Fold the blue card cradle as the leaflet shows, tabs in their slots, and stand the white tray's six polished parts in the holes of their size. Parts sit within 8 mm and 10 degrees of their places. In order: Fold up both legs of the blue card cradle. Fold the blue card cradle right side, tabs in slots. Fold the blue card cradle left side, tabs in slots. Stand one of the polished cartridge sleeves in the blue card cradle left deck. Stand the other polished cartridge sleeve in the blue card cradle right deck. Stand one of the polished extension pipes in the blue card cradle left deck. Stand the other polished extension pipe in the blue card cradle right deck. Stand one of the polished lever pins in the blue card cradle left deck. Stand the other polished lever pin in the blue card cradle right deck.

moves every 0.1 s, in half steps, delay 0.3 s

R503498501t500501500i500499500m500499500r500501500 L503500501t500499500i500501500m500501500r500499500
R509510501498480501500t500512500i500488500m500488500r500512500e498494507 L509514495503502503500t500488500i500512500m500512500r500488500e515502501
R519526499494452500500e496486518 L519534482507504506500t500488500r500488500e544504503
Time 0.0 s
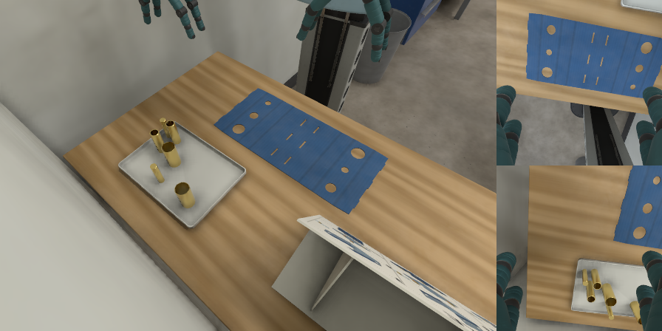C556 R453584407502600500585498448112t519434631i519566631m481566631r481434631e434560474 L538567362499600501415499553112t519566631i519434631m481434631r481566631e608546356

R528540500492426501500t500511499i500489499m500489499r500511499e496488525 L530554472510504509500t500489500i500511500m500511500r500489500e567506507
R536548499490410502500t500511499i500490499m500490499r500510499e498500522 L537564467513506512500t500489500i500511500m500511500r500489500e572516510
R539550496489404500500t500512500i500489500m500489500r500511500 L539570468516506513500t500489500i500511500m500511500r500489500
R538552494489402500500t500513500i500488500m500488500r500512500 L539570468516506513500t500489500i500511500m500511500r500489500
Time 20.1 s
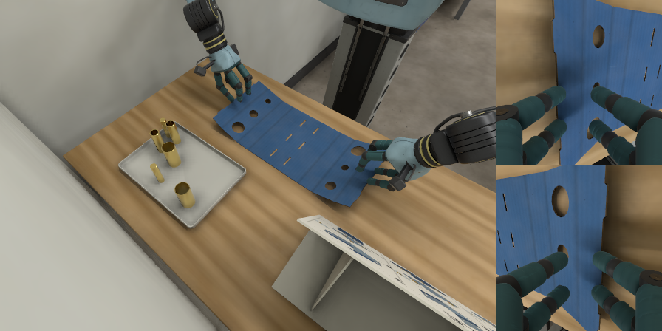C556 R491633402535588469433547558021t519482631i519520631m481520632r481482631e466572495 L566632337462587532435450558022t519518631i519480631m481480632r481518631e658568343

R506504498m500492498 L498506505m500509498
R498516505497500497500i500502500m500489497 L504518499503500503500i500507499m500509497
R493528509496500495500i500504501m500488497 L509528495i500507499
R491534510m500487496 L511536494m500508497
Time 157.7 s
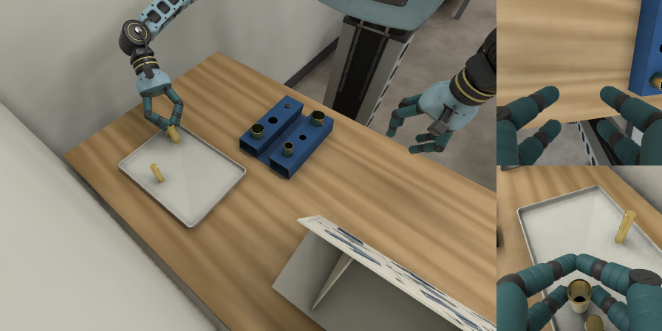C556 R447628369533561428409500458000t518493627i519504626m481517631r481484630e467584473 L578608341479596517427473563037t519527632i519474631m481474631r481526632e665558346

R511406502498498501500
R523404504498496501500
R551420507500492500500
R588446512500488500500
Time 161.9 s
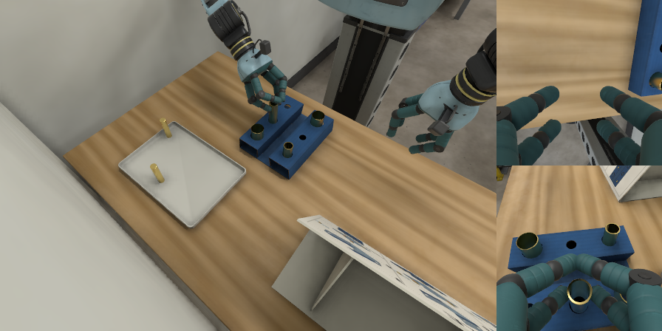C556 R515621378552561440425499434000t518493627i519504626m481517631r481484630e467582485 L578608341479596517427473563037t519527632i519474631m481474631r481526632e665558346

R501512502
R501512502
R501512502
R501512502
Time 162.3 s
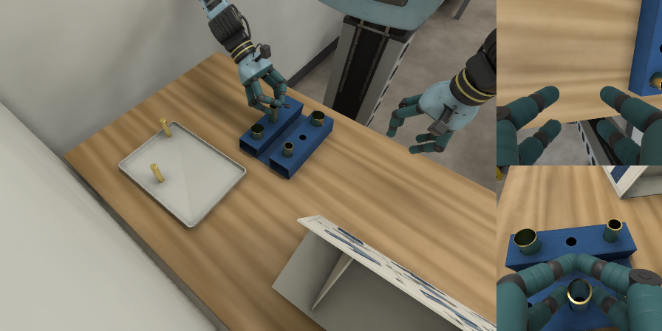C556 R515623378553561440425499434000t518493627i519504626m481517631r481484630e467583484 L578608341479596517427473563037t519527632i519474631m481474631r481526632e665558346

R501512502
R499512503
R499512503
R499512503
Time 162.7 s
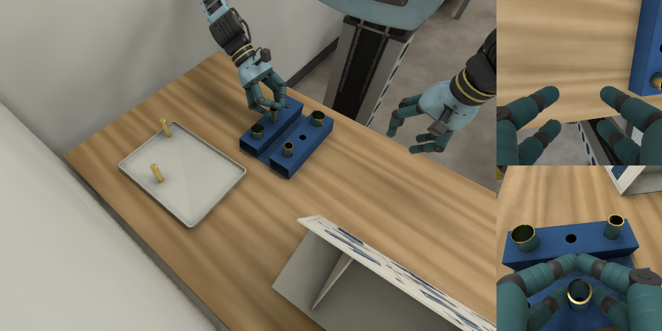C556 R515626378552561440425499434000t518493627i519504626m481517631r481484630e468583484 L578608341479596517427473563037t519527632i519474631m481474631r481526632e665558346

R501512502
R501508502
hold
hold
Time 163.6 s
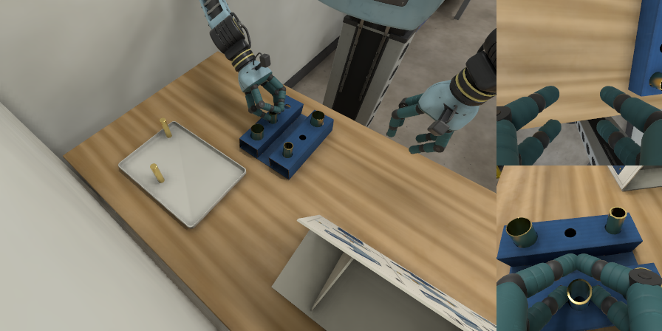C556 R515629378552561440425499434000t518493627i519504626m481517631r481484630e468585484 L578608341479596517427473563037t519527632i519474631m481474631r481526632e665558346

Rt500485504i500517505m500503500r500497500
Rt500482504i500522506m500509501r500491501
Ri500518504m500510501r500490501
Rr500492500
Rm500503500r500497500
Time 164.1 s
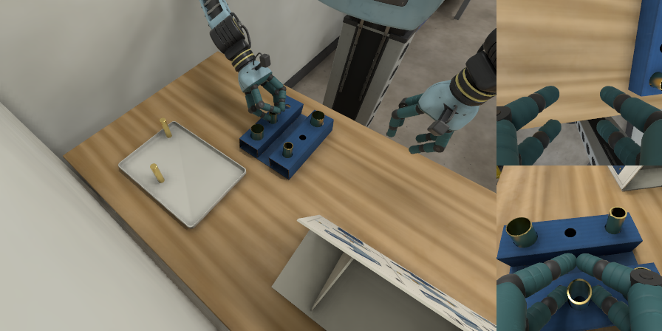C556 R515629378552561440425499434004t518488628i519508627m481518631r481482631e468585484 L578608341479596517427473563037t519527632i519474631m481474631r481526632e665558346

hold
R501488502
R501468502
R501448502
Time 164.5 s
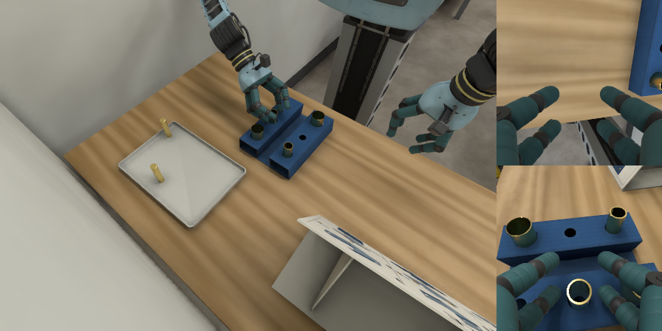C556 R515629378552561440425499434035t518474631i519525631m481527631r481473631e468585484 L578608341479596517427473563037t519527632i519474631m481474631r481526632e665558346

R497436503500502500500
R479438501500506500500
R451452499500512500500
R419470496500518500500
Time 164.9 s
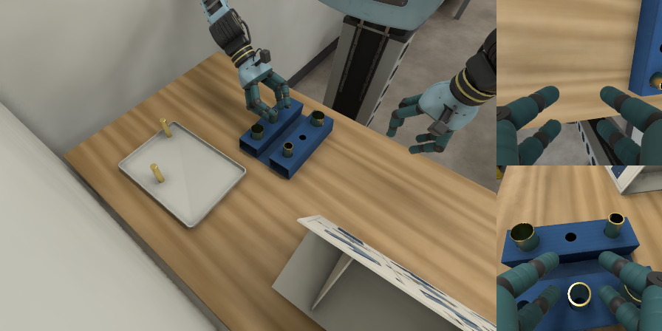C556 R515625378552561440425499434035t518474631i519526631m481526631r481474631e468583485 L578608341479596517427473563037t519527632i519474631m481474631r481526632e665558346

R394486495500526500500
R376494495500530500500
R368496495500532500500
R366496496498532501500
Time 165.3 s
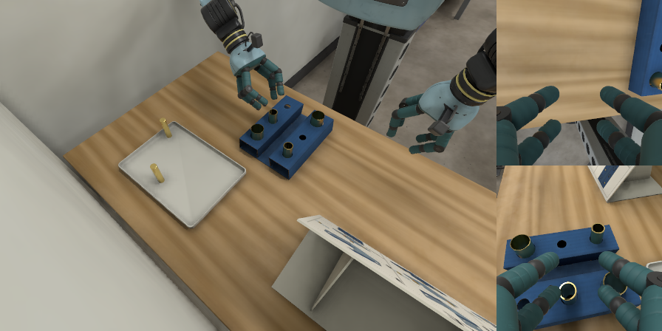C556 R508616378549561437421499438035t518474631i519526631m481526631r481474631e466579487 L578608341479596517427473563037t519527632i519474631m481474631r481526632e665558346

R368494495498534501500
R371494497500534500500e496486501
R371494499501534502500
R370492499501534502500
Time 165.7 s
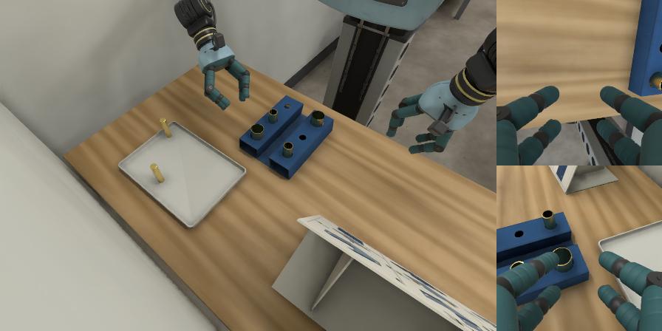C556 R486615376537561430412500453035t518474631i519526631m481526631r481474631e466576490 L578608341479596517427473563037t519527632i519474631m481474631r481526632e665558346

R367494498499534503500
R375500495498532501500
R389514494500528500500
R419532496501522502500
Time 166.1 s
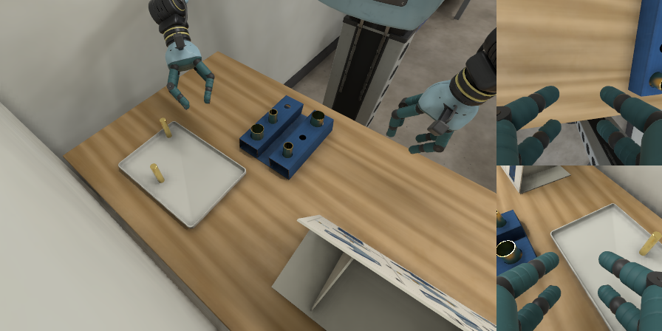C556 R463614375523561424404500471035t518474631i519526631m481526631r481474631e466574491 L578608341479596517427473563037t519527632i519474631m481474631r481526632e665558346

R454552498501514502500
R482554498
hold
hold
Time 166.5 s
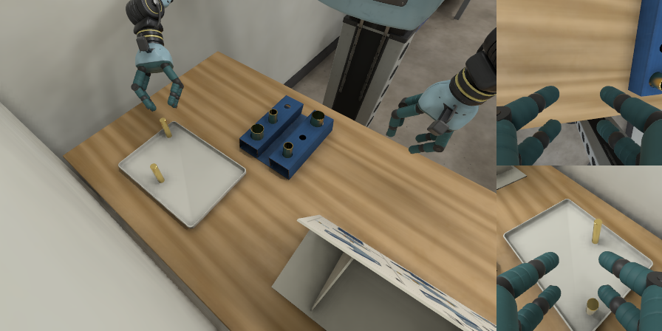C556 R443616373511561421401500487035t518474631i519526631m481526631r481474631e465576487 L578608341479596517427473563037t519527632i519474631m481474631r481526632e665558346

R503504501
hold
hold
R501512504
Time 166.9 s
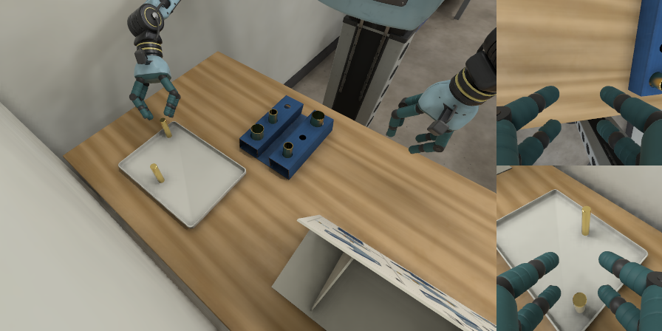C556 R440623373508561421401500490035t518474631i519526631m481526631r481474631e466578486 L578608341479596517427473563037t519527632i519474631m481474631r481526632e665558346

R500524506
R500534506
R500534504
R501524502
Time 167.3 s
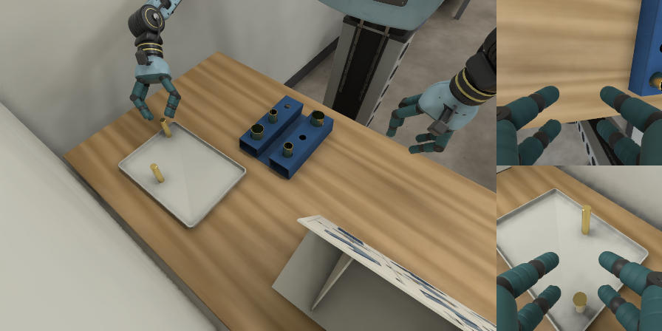C556 R440624373508561421401499490035t518474631i519526631m481526631r481474631e466579486 L578608341479596517427473563037t519527632i519474631m481474631r481526632e665558346

R501512502
hold
hold
hold
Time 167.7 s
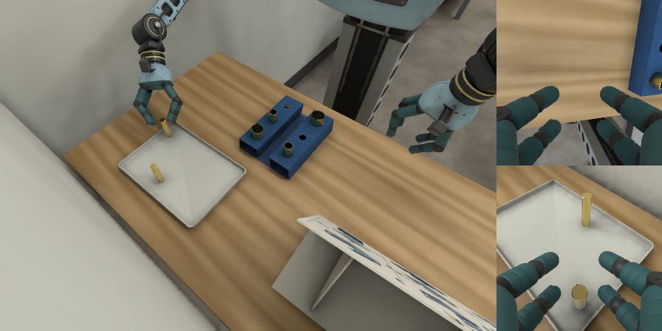C556 R440629374508561421401500490035t518474631i519526631m481526631r481474631e467581485 L578608341479596517427473563037t519527632i519474631m481474631r481526632e665558346

Rt500512500i500488500m500488500r500512500
R501498504
Rt500513500i500488500m500487500r500513500
Rt500505498i500493498m500493498r500507498
Rt500514494i500479491m500479491r500521491
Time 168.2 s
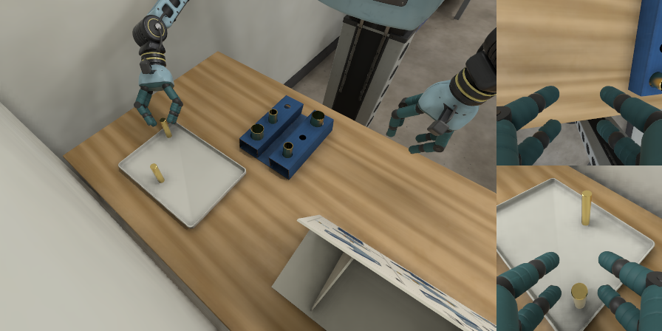C556 R440630374508561421401500490031t518477631i519524631m481524631r481476631e467581485 L578608341479596517427473563037t519527632i519474631m481474631r481526632e665558346

Rt500521488i500468481m500467480r500533480
Rt500521487i500469478m500463475r500536475
R501494502t500517490i500475482m500465477r500534477
R501474502t500515492i500477484m500467479r500533479
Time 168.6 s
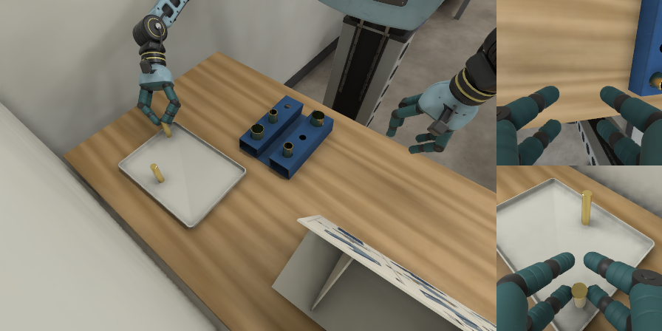C556 R440630374508561421401499490002t518491629i519509629m481514631r481486631e467581485 L578608341480596517427473563037t519527632i519474631m481474631r481526632e665558346

R501450502
R498424501r500532480
R503408501i500478485
R514402497500496500500m500468480r500531480
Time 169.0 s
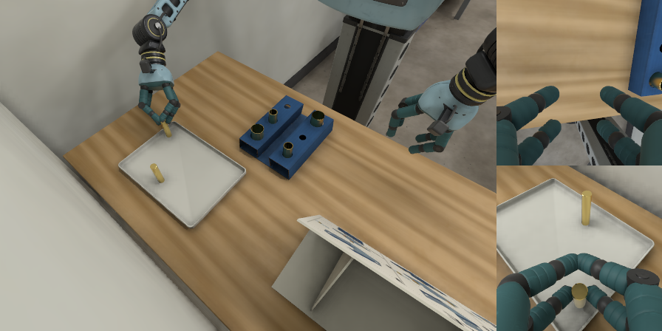C556 R440629374508561421401500490000t518494628i519504627m481513631r481488630e467580486 L578608341480596517427473563037t519527632i519474631m481474631r481526632e665558346

R536408493500492500500t500514492r500531481
R572432488500482500500
R606460486500474500500
R629482484500468500500e499498496
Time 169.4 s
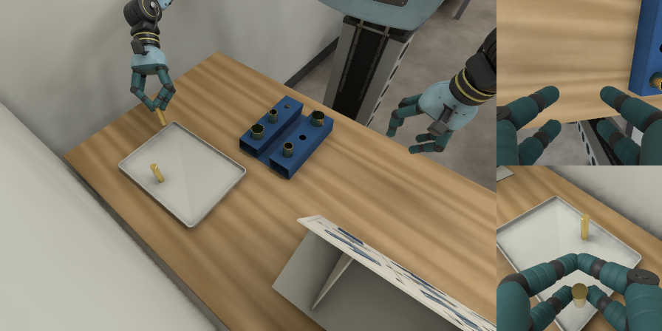C556 R440615374508561421401499490000t518494628i519504627m481513631r481488630e465576487 L578608341480596517427473563037t519527632i519474631m481474631r481526632e665558346

R641494482500464500500e498502490
R644500481500464500500
R647504482499464498500
R648504484499464498500
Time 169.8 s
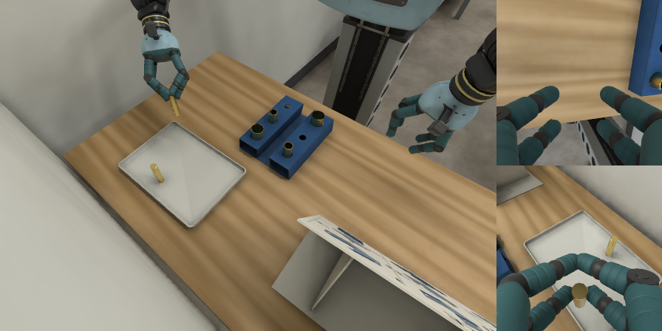C556 R456606372517561423403499478000t518494628i519504627m481513631r481488630e465573488 L578608341480596517427473563037t519527632i519474631m481474631r481526632e665558346

R646502486499464498500
R646498486500464500500
R644498487500464500500
R643498483500464500500
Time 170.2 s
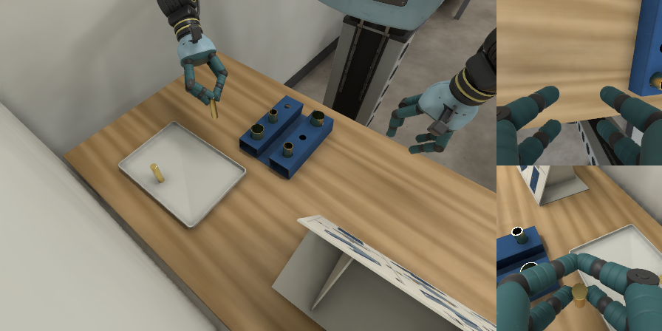C556 R480607369532561428409499458000t518494628i519504627m481513631r481488630e465575484 L578608341480596517427473563037t519527632i519474631m481474631r481526632e665558346

R642498480499464498500
R640498480499466498500
R632502483499468498500e514518422
R610516487500472500500
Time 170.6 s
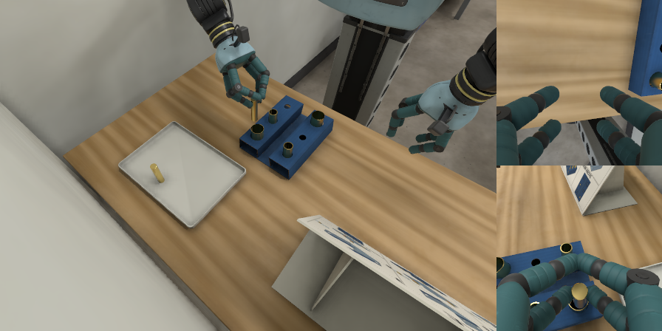C556 R505607366547561436420499440000t518494628i519504627m481513631r481488630e465579476 L578608341480596517427473563037t519527632i519474631m481474631r481526632e665558346

R581532489500480500500
R545550494500488500500
R519558499
R505544502
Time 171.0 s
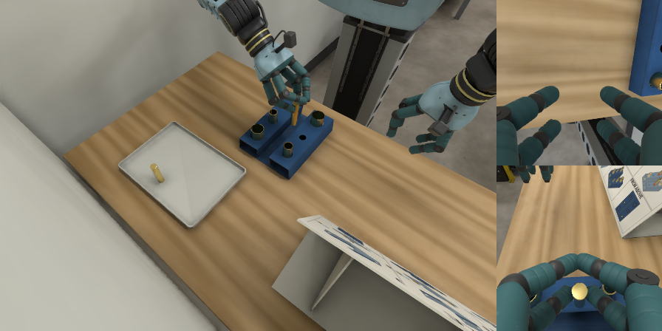C556 R528608363558561446433499426000t518494628i519504627m481513631r481488630e467582463 L578608341480596517427473563037t519527632i519474631m481474631r481526632e665558346

R501524504
hold
hold
R499498503
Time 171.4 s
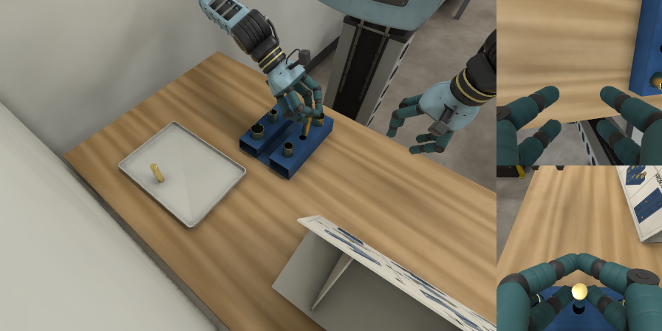C556 R534616362561561450437499423000t518494628i519504627m481513631r481488630e470586460 L578608341479596517427473563037t519527632i519474631m481474631r481526632e665558346

hold
hold
hold
R499498503
R497498503
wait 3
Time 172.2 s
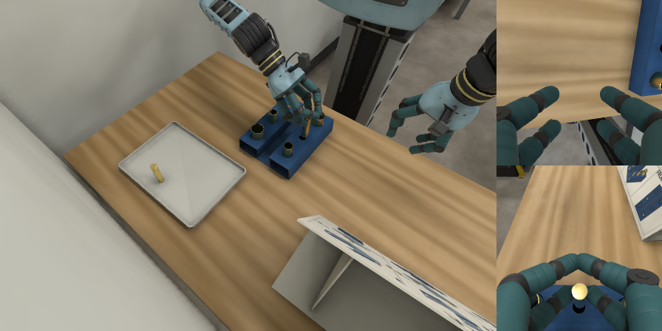C556 R534617363561561450437499423000t518494628i519504627m481513631r481488630e470587460 L578608341479596517427473563037t519527632i519474631m481474631r481526632e665558346

R500506504
R500514506
R500514506
hold
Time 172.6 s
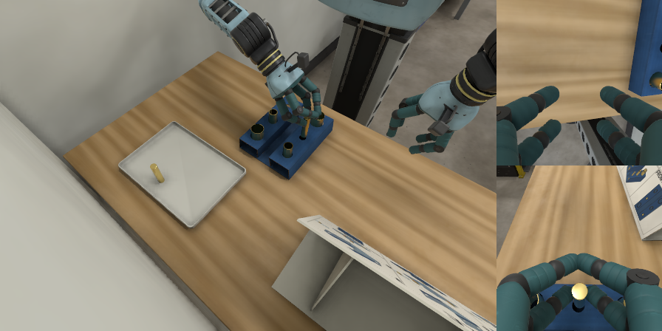C556 R534618363561561450437499423000t518494628i519504627m481513631r481488630e470587460 L578608341479596517427473563037t519527632i519474631m481474631r481526632e665558346

hold
hold
hold
R500500504
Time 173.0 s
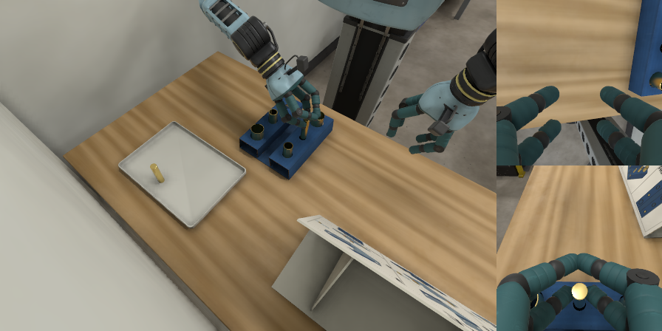C556 R534620363561561450437499423000t518494628i519504627m481513631r481488630e470587461 L578608341479596517427473563037t519527632i519474631m481474631r481526632e665558346

R498502507
R498506507
R500508504
R501512504
R503512501
R501512502
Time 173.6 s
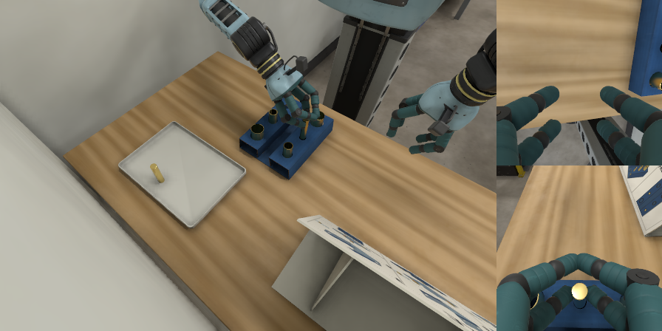C556 R533620364561561449437499423000t518494628i519504627m481513631r481488630e470588461 L578608341479596517427473563037t519527632i519474631m481474631r481526632e665558346

R501512502
R500512504
R500512504
R500512504
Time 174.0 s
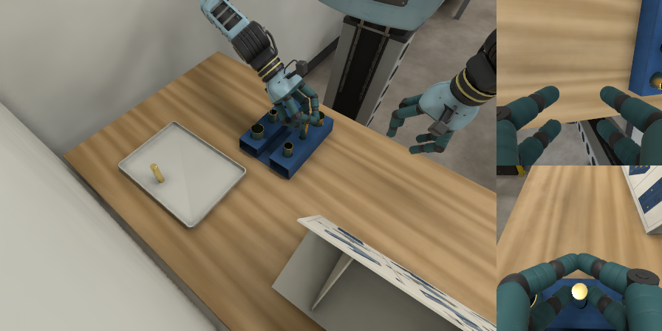C556 R533623364561561450437499423000t518494628i519504627m481513631r481488630e471588461 L578608341479596517427473563037t519527632i519474631m481474631r481526632e665558346

R501512504
R501514502
R501514502
R501514502
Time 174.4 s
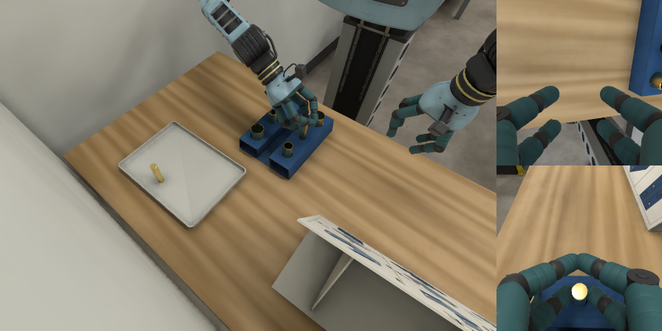C556 R533625364561561449437499423000t518494628i519504627m481513631r481488630e471589462 L578608341479596517427473563037t519527632i519474631m481474631r481526632e665558346

R499514503
R500512504
R500512504
R501512504
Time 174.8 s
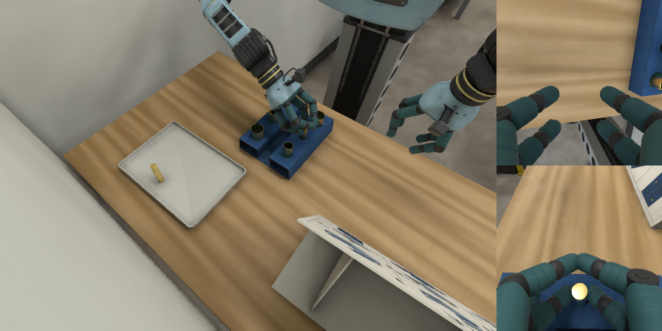C556 R534628364561561450437499423000t518494628i519504627m481513631r481488630e472590462 L578608341479596517427473563037t519527632i519474631m481474631r481526632e665558346

R501512502
R501508502
hold
R501498502
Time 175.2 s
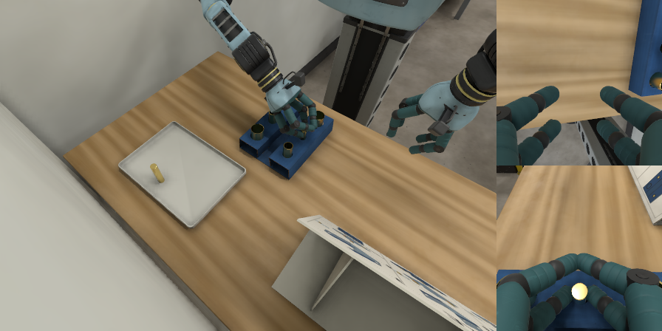C556 R534630364561561450437499423000t518494628i519504627m481513631r481488630e472591462 L578608341479596517427473563037t519527632i519474631m481474631r481526632e665558346

hold
hold
hold
hold
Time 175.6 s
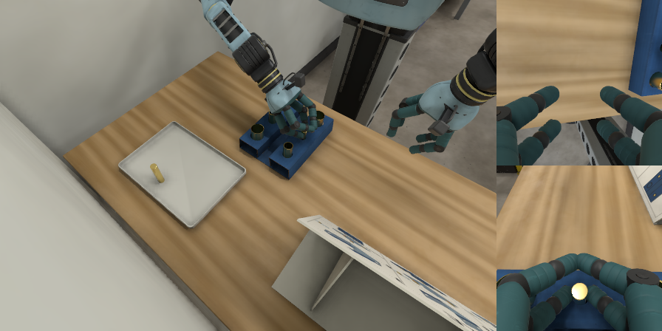C556 R534630364561561450437499423000t518494628i519504627m481513631r481488630e472591462 L578608341479596517427473563037t519527632i519474631m481474631r481526632e665558346

hold
R500498504t500513493i500480487m500470482r500529483
Rt500503498i500493495m500483491r500517491
Rt500488502i500511502m500502498r500498499
Rt500482504i500520504m500511501r500488501
Rt500484503i500520504m500512501r500486501
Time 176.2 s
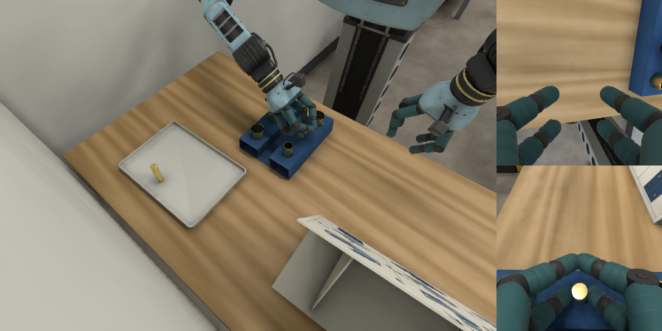C556 R534630364561561450437499423000t518494628i519504627m481513631r481488630e472591462 L578608341479596517427473563037t519527632i519474631m481474631r481526632e665558346

Rm500511501
Rm500505500r500495500
Ri500502500m500501500r500499500
R501492502
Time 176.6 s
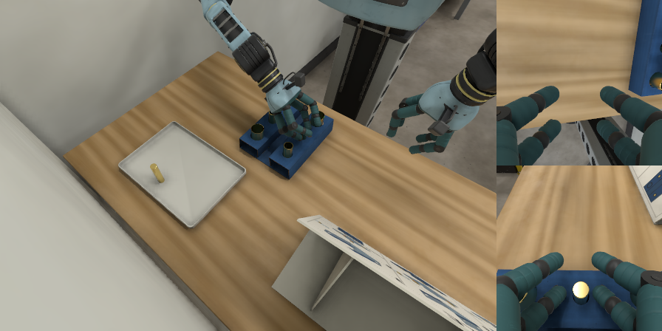C556 R534630364561561450437499423028t518477631i519521631m481523631r481477631e472591462 L578608341479596517427473563037t519527632i519474631m481474631r481526632e665558346

R501474502r500501500
R498452501
R496438501
R487436499499502498500
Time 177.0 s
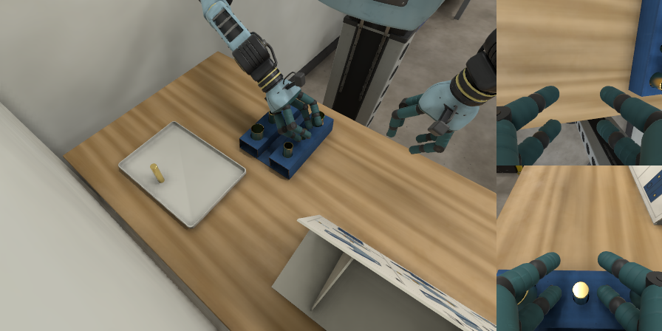C556 R534630364561561450437499423033t518475631i519525631m481525631r481474631e472591462 L578608341479596517427473563037t519527632i519474631m481474631r481526632e665558346

R468446495499508498500
R442460487499516498500
R413476479500524500500
R390486474500530500500
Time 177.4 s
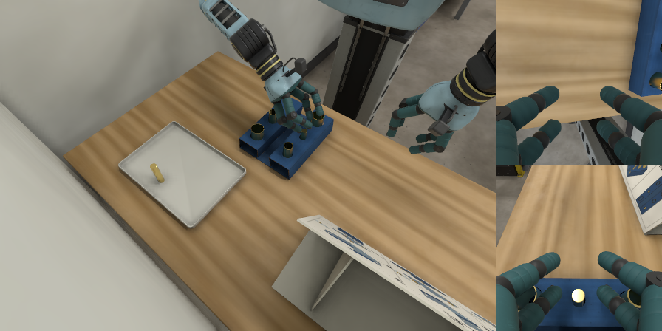C556 R532620363561561449436499423033t518475631i519525631m481525631r481475631e470588462 L578608341479596517427473563037t519527632i519474631m481474631r481526632e665558346

R377492469498532501500
R371494469498534501500
R371496469498534501500
R372496471500534500500
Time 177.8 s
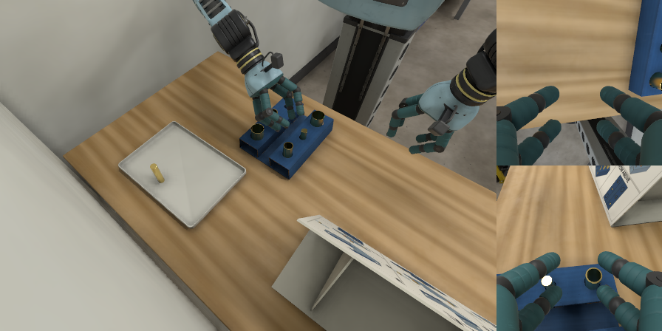C556 R517616359553561441426500433033t518475631i519525631m481525631r481475631e468585464 L578608341479596517427473563037t519527632i519474631m481474631r481526632e665558346

R372496471500536500500
R370496471500536500500
R372494471501536502500
R371492469499536503500
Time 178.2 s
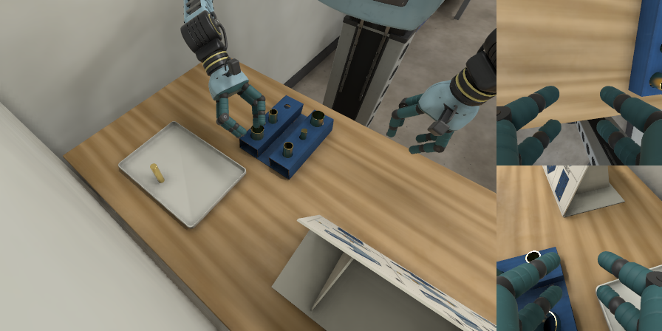C556 R495615353541560432414500448033t518475631i519525631m481525631r481475631e467583466 L578608341479596517427473563037t519527632i519474631m481474631r481526632e665558346

R371490469499536503500
R371492469498536501500
R370492467500536500500
R376500469501534502500
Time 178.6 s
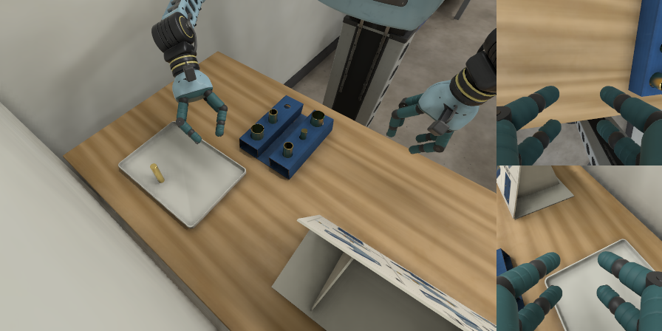C556 R473614347526561425406500467033t518475631i519525631m481525631r481475631e467582464 L578608341479596517427473563037t519527632i519474631m481474631r481526632e665558346

R392512472501530502500
R415530478499524503500
R448550487499516503500
R475556495
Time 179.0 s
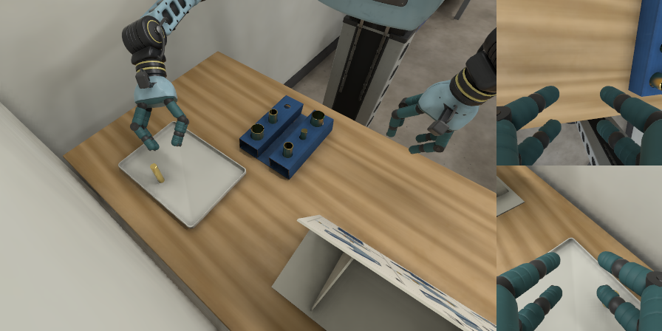C556 R450614341512561421401501486033t518475631i519525631m481525631r481475631e468580457 L578608341479596517427473563037t519527632i519474631m481474631r481526632e665558346

R494542500501504502500
hold
hold
hold
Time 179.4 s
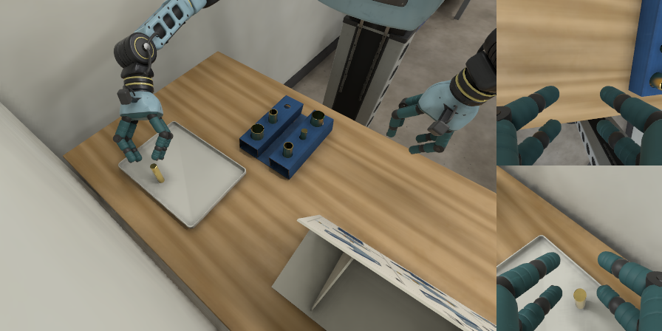C556 R441621338505560420400500494033t518475631i519525631m481525631r481475631e470581451 L578608341479596517427473563037t519527632i519474631m481474631r481526632e665558347

hold
hold
hold
R503500501
hold
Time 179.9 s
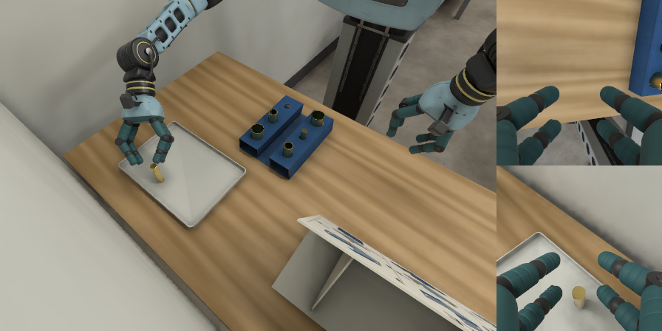C556 R441623338504561421400500495033t518475631i519525631m481525631r481475631e471582451 L578608341479596517427473563037t519527632i519474631m481474631r481526632e665558347

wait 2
R502512499
R503524497
R503534497
R502536499
R503526501
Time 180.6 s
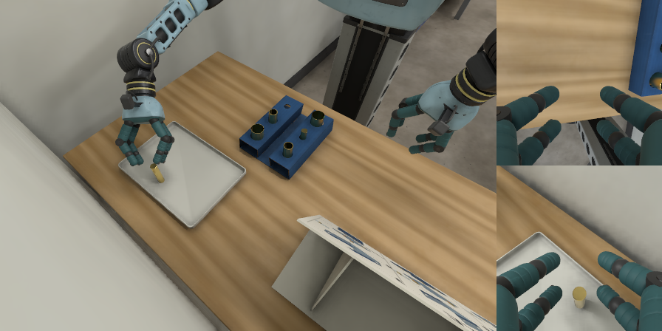C556 R441623338504561421400500495033t518475631i519525631m481525631r481475631e471582450 L578608341479596517427473563037t519527632i519474631m481474631r481526632e665558347

hold
hold
hold
hold
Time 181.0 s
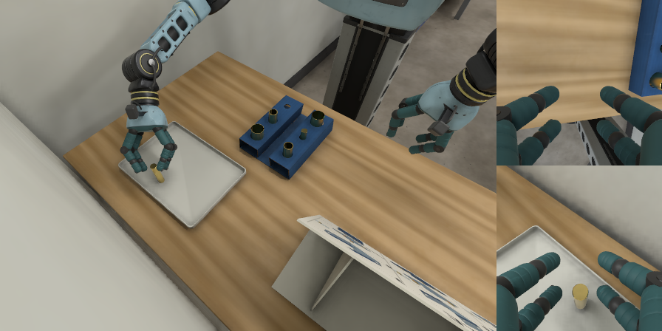C556 R442629337504561421400500495033t518475631i519525631m481525631r481475631e473584448 L578608341479596517427473563037t519527632i519474631m481474631r481526632e665558347

R499498503t500512500i500488500m500488500r500512500
hold
Rt500512500i500488500m500488500r500512500
Rt500508497i500488496m500488496r500512496
Rt500517491i500475486m500474486r500526486
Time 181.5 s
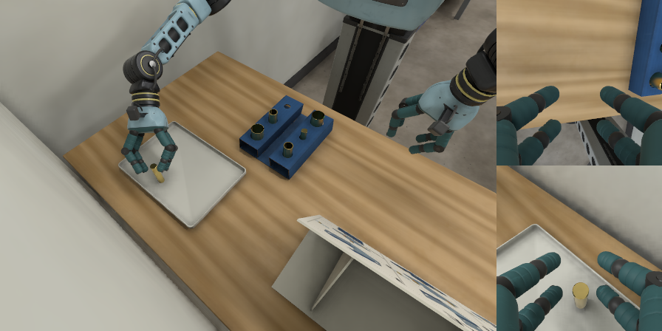C556 R442630337504561421400500495029t518478631i519523631m481523631r481477631e473584448 L578608341479596517427473563037t519527632i519474631m481474631r481526632e665558347

Rt501523486i500466476m500463474r500537474
Rt500516491i500475483m500466478r500534478
R501494504t500516491m500466478r500534478
R501476504i500476483m500465477r500535477
